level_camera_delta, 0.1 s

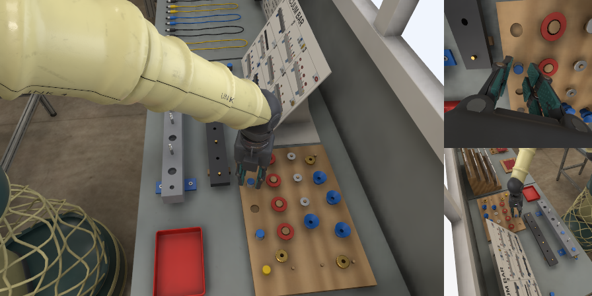R 57 623 383, 0 100 0, 97 0 -25, 31. Camera 668, -2 80 60, 100 3 0

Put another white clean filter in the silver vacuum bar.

R501514501
